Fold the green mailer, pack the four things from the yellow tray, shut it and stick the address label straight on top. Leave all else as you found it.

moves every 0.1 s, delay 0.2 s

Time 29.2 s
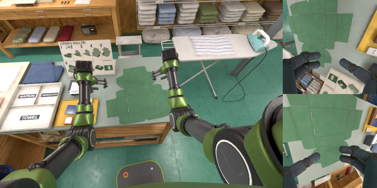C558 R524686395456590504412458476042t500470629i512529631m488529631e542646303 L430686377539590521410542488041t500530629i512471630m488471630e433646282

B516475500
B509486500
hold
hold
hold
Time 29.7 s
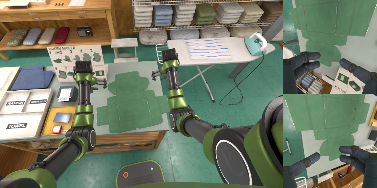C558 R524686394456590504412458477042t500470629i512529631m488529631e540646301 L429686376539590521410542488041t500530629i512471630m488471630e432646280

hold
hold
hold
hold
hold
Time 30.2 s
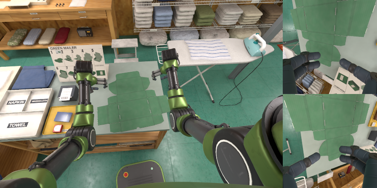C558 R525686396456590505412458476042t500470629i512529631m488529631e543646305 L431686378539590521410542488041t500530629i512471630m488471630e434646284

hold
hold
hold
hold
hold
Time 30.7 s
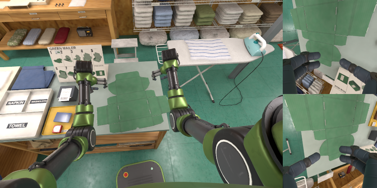C558 R525686395456590505412458476042t500470629i512529631m488529631e543646304 L430686377539590521410542488041t500530629i512471630m488471630e434646283

R500501499 L500501499
R500506498e500506502 L500507498e500506502
R500515498e500515502 L500515498e500515502
R500524498e500523502 L500524498e500523502
R500531499e500527501 L500531499e500526502
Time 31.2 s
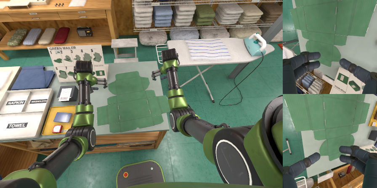C558 R525686395456590505412458476042t500470629i512529631m488529631e542646304 L430686377539590521410542488041t500530629i512471630m488471630e434646282

R500532500e500527501 L500532500e500527501
R500530499e500527502 L500530499e500527502
R500528499e500527502 L500528499e500527502
R500527498e500527502 L500528498e500527502
R500527498e500527502 L500527498e500527502
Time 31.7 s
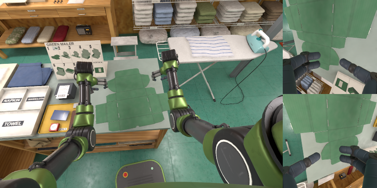C558 R525688395456590504412458476042t500470629i512529631m488529631e543646303 L430688377539590521410542488041t500530629i512471630m488471630e434646282

R500526499e500527502 L500526498e500527502
R500522499e500526503 L500522499e500526503
R500515499e500520503 L500515499e500520503
hold
hold
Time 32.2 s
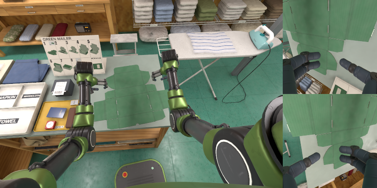C558 R525687395456590504412458476042t500470629i512529631m488529631e543646304 L430688377539590521410542488041t500530629i512471630m488471630e434646283

hold
R500503499 L500503499
R499521503500500497500 L499521501499500503500
R497541508501500494500 L498541505499499506500
R494557511501501491500 L500557509498499509500
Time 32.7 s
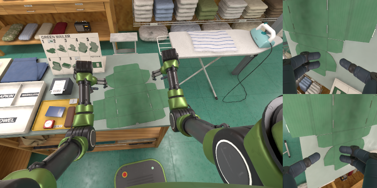C558 R525687395456590505412458476042t500470629i512529631m488529631e542646304 L430687377539590521410542488041t500530629i512471630m488471630e434646283

R491562512502501490500 L503561512498498510500
R489553508502501492500 L507552510
R489540502 L509539506500499505500
R490525498 L509525502
R491515495 L509516500
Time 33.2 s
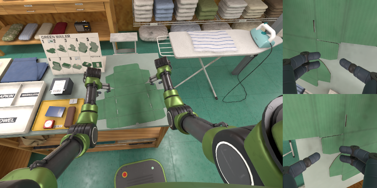C558 R523707399465594505408468477042t500470629i512529631m488529631e539644306 L431706381530594519407533486041t500530629i512471630m488471630e436643286

R489508495 L512509500
R487503496 L513503502500500500500
R489497497 L511497501
R492492498500500501500t500500501 L508492501500500499500
R495487498499499505500 L506487500501501495500
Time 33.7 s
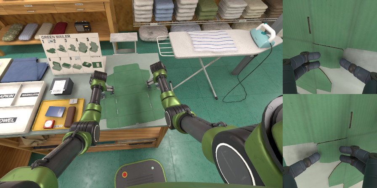C558 R518713399467594507408470477042t500470629i512529631m488529631e537644307 L434713382527594519406530485042t500530629i512471630m488471630e438642288

R497483498498499510500t500505500 L504483500502502490500t500495499
R497479498497498514500t500508499 L504479499503502485500t500493498
R495477497497497517500t500509498 L505477499504502483500t500491498
R492475496496497519500t500511497 L509476499504503481500t500490498
R487475496496497519500t500512497 L513476500504503481500t500489498
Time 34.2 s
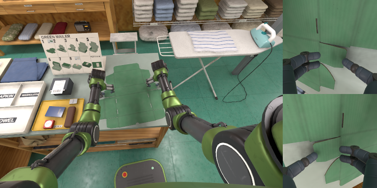C558 R517709398460592505410463477049t500463631i512529631m488529631e538644306 L436709382534592520408537487048t500536631i512471630m488471630e437643287

R481477495496498516500t500513497 L519477501503503484500t500488497
R474480493497498512500t500513497 L526480503502502488500t500487497
R467486492 L533486504501502492500t500488498
R464494490 L537493505t500494501
R464503490t500498503 L537502504t500500503
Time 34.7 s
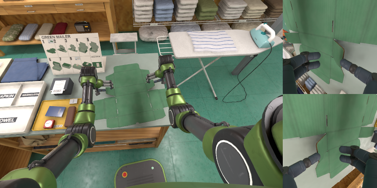C558 R513698399442582501421444476039t500473627i512529631m488529631e541644308 L440698384553582523417556492039t500528627i512471630m488471630e434644287

R466511490t500493505 L536511504t500506505
R469521490t500489507 L532520503t500510507
R473529491t500485508 L528528502t500515508
R479534492t500481509 L522531502t500516507
R483525496t500489503 L517525504t500510503
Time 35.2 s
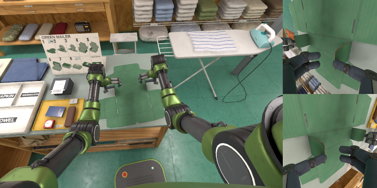C558 R499696396440580500423442475027t500485623i512529631m488529631e537644308 L454697387556580523419559493029t500517625i512471630m488471630e438642289

R489523496t500493502 L511523501t500507501
R493521496 L507521499
R496514497t500498500 L504514498
R498508498 Lt500501499
Rt500498500 L502506499t500502500
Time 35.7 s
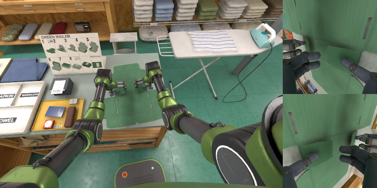C558 R493708393439580499423441476046t500466631i512529631m488529631e534643306 L461708387557579522420559493045t500534632i512471630m488471630e441641290

Rt500498501 Lt500502500
Rt500498502 Lt500502501
R498502497 L501501498t500502502
R501492498 L499491498
R506480499 L494480497t500502503
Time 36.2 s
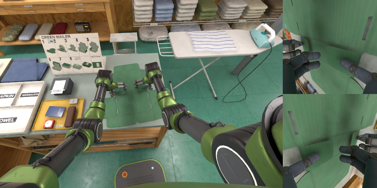C558 R493710394440580499422442476043t500470629i512529631m488529631e534643307 L460710388556580523419559493042t500531628i512471630m488471630e441641291

R519470502 L481470495
R532466505500500501500 L468466492
R545472508t500501500 L456473489t500499500
R549481509t500502499 L451482489t500498498
R538490508t500503499 L462491492
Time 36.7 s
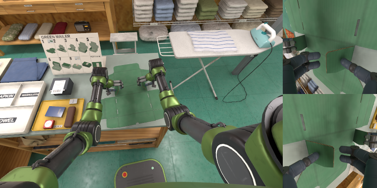C558 R499701394439580499423441476045t500467631i512529631m488529631e536644305 L454701386556579523420559493044t500533631i512471630m488471630e439642288

Rt500502499 Lt500498499
L492499498
R502499499
hold
L500499498
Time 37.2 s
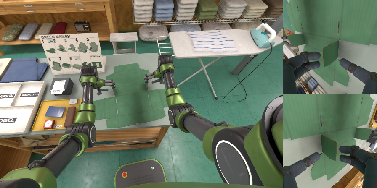C558 R511698397439579499423440476042t500470630i512529631m488529631e541644307 L443698384557579523420560493041t500530630i512471630m488471630e434644286

R511496491501500499500 L493496488500499502500
R529491479503501496500 L481491470501499505500
R541490462504501493500 L475490450501498508500
R542493445505502490500 L481493433501498510500
R536499433505502490500 L491498424501498511500
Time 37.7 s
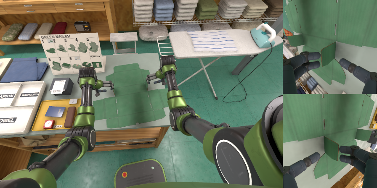C558 R516696393441581500422443475042t500470630i512529631m488529631e543645304 L439697378554581523418557492041t500530630i512471630m488471630e434646282

R530504427505502489500 L500504420500498511500
R525509426505502489500 L505508421500498512500
R522513426505502489500 L508513422500498512500
R517522428505502489500 L512520426500498512500
R510532431505502489500 L517530432500498512500
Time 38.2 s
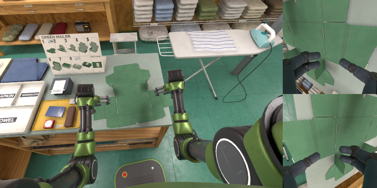C558 R530697368454588508413457474042t500470630i512529631m488529631e546657278 L436697350540588526411544490041t500530630i512471630m488471630e437657256

R503537445504502491500 L518535448500499510500
R496535465 L516535469500499507500
R493527484501500497500 L512529488
R492520494 L510521498
R490513497 L511514501
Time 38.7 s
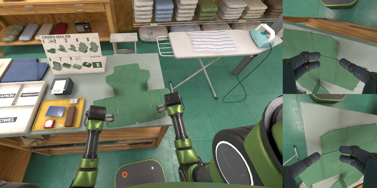C558 R532710347465593515408469474042t500470630i512529631m488529631e548660250 L442709329526593527406530488041t500530630i512471630m488471630e439660231

R487506496 L514507502
R487500495 L514500501
R491495495 L510494500
R494490496499499504500 L507490500500501496500t500499500
R497486498498498508500 L504486500502502492500
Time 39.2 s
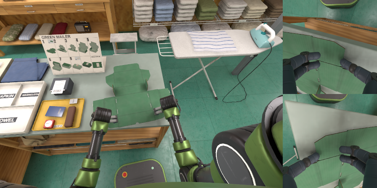C558 R529713345467593515408471474045t500467630i512529631m488529631e549660248 L446713329525593527405529488044t500533630i512471630m488471630e439660230

R497481498498497513500t500507498 L503481500503503487500t500494498
R496479498497497516500t500508498 L504479499504504484500t500492498
R494477497497496518500t500510498 L506477500504504483500t500490498
R490476497496496518500t500511497 L510476501504505482500t500489498
R485477496496496517500t500513497 L516476502504504483500t500487497
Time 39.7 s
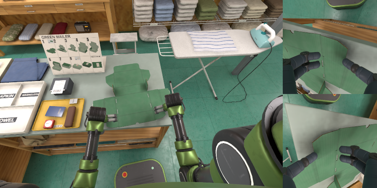C558 R528707344455588512413459473049t500463631i512529631m488529631e549660248 L447707328538588529409541491048t500537631i512471630m488471630e439660228

R478479494497496514500t500514496 L522478504503504486500t500486497
R471483493497497510500t500514497 L529482505502503490500t500485497
R465490491t500511499 L535489506t500488499
R463499490t500504502 L538498505t500495502
R465507489499500503500t500497505 L537507505t500503505
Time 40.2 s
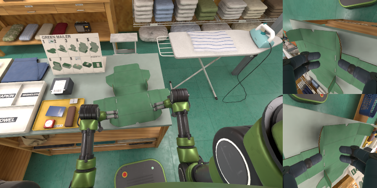C558 R522697344440580507422444470034t500478624i512529631m488529631e548660251 L453696330553579530417556497034t500523625i512471630m488471630e439660229

R468515489t500491507 L534516504t500508506
R471524490t500487508 L530524503499500498500t500514508
R476529491t500483508 L525530502t500518508
R481525495t500489503 L519525503t500512504
R486524496t500492502 L514524502t500508502
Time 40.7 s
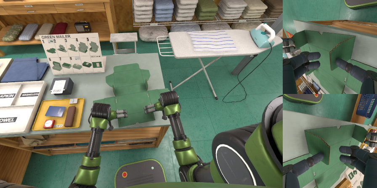C558 R508701340438578506424442471037t500476629i512529631m488529631e549660249 L467700332555578529418558497036t500524629i512471630m488471630e439660232

R491523497t500494501 L509523500t500506501
R494518497 L505518499t500503500
R497511498t500498500 L502511499
hold
Rt500498501 Lt500503501
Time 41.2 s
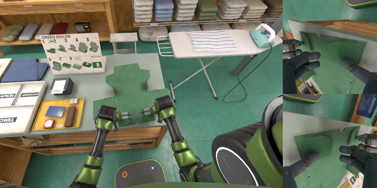C558 R503709340438578506424442471044t500468630i512529631m488529631e550660249 L471709333555578529419558498043t500532630i512471630m488471630e439660233

Lt500503502
R498504498
R500497498 L500498498
R503486499t500497503 L498486497
R512475501 L489476496
R525467505 L475468494
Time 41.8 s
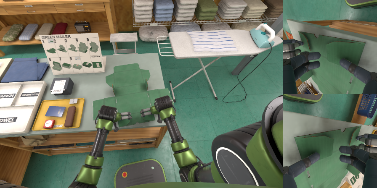C558 R503709339438578506424442471043t500469629i512529631m488529631e550660248 L471709333555578529419558498042t500531629i512471630m488471630e439660233

R538470507 L462470491
R548478509t500502499 L452478489t500498499
R544487508t500503498 L456486490
R529494505 L470494493t500497498
Lt500498499
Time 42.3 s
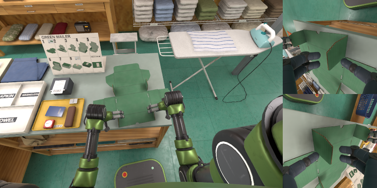C558 R516699342437578506424441471045t500468631i512529631m488529631e548660249 L459699330556578529419559498044t500533631i512471630m488471630e439660230

hold
hold
hold
hold
hold
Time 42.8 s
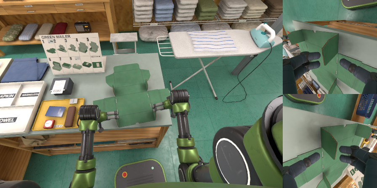C558 R521698343437578506424441471043t500469629i512529631m488529631e548660249 L453698329556578529419559498042t500530629i512471630m488471630e439660228

R500500500
L500500500
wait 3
R502483501500499501500t500496502i500505502m500505502 L490484495t500504502i500495502m500495502
R502467504501497502500t500488513i500513513m500513513 L481471491500498498500t500512513i500487513m500487513
R499454509502495504500t500482515i500520515m500520515 L481471490499487489500t500511515i500488515m500488515
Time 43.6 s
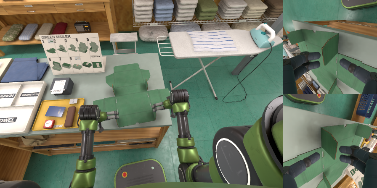C558 R521698343438578506424441471043t500469629i512529631m488529631e548660250 L453698329555578529419559497042t500530629i512471630m488471630e439660229

R493453513503493506500t500479512i500523512m500523512 L487482491497475478500
R485457517503491508500t500477506i500525505m500525505 L493491491494466470500t500505505i500496505m500496505
R478463520504490510500t500477502i500522501m500522501 L494493490492462467500
R471471526504489511500 L494493488488460466500i500498501m500498501
R467480531505489511500 L494491487486460467500
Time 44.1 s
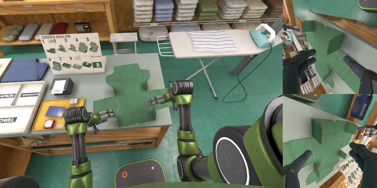C558 R519681348432573503431437463103t500441646i512561647m488561647e547660258 L448690326563565543439575475069t500544645i512457646m488457646e441660226

R464487534505489511500i500502500m500502500 L494490485483461467500
R463492536505490510500t500499500 L493488484481462468500
R463494536504490510500 L494488483479463468500
R462496536504491510500 L497489482478463468500
R461497535504491510500 L501491483477463468500
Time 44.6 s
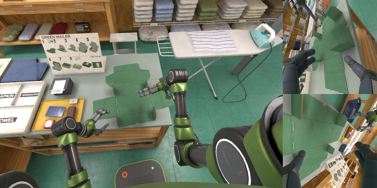C558 R505674361422562496448431450126t500428646i512571647m488571647e546658272 L445685321558549565501580440072t500545645i512455646m488455646e446659218

R460499533504491509500 L506494484475464468500
R459500531504492509500 L510497486472467467500
R457502528504492508500 L514500488469471466500
R455504525504493508500 L519505490465476466500
R453505523504493507500 L522508491462480466500
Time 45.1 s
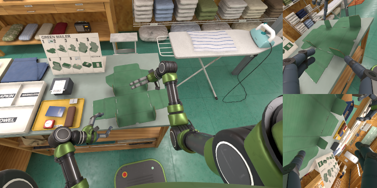C558 R488673375416552487465428440126t500428646i512571647m488571647e543654288 L446682316544551574563541434072t500545645i512455646m488455646e452656211

R452505520504494507500 L526511492461483466500
R452506517504494506500 L527512493461483466500
R451508513503495505500 L527512494461484466500
R451510511503496505500 L524511495461486466500
R450511508502496505500 L520510496461489465500
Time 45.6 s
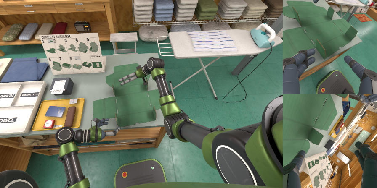C558 R467676384412544480479428433126t500428646i512571647m488571647e535648300 L457687312554565554584466457072t500545645i512455646m488455646e450657212

R450513507502496504500 L515509497461491464500
R452516506502496504500 L511507497461494464500
R456522505502496504500 L509507499463496465500
R462530503502497503500 L515516504473498474500
R471537501502498503500 L521525509
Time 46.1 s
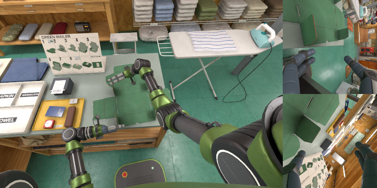C558 R449681387411539476488429431126t500428646i512571647m488571647e528642307 L464690311577557530560420496072t500545645i512455646m488455646e447658217

R483536496 L519523513
R494531492 L511514514
R500519488500501500500 L503503514
R503507486499503501500 L499497514
R504493486495506505500 L497490514501499499500
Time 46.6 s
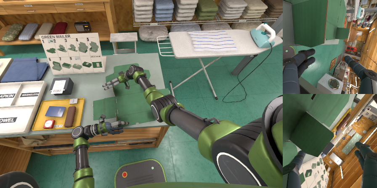C558 R439694387411536474492430429126t500428646i512571647m488571647e522635313 L470697315586547521545412512072t500545645i512455646m488455646e443659223

R505483487490509508500 L496484514501499497500
R506474489482512511500t500501500 L496479517502499495500
R506471490474515512500 L495477521502499495500
R507471491466517512500t500504501 L495477526503499494500
R509473490461517512500t500505502 L493479530503499494500
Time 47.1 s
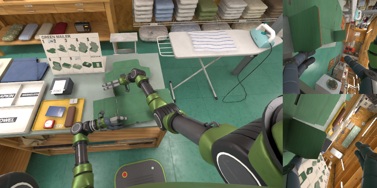C558 R441689383405525480492421439127t500425644i512571647m488571647e525642307 L468692321587544523542410512072t500545645i512456646m488455646e442660227

R511479488461514511500t500505502 L493483533504499494500
R513484485465511510500 L493487534504499494500i500495500
R513491480471506509500 L492492535504499494500i500493500
R513496476477502508500 L492497535503499494500i500491500
R512502473484499505500t500497499 L492502533503499494500i500490500
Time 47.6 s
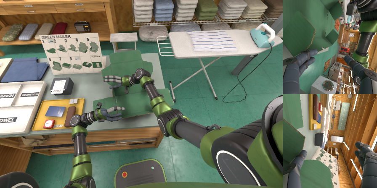C558 R444678380400504494497402482122t500432647i512571647m488571647e530646301 L466685332590536526534407511069t500545645i512461646m488455646e438660236

R510505473490498503500t500495498 L493506530503499495500i500489500
R508508476494498501500t500493498 L495509525502499496500i500490500m500494500
R506508480t500492497 L498510520502499497500i500491500m500490501
R504507487t500491497 L500509512m500486501
R502505492499499499500t500491496 L501507506i500489499m500485500
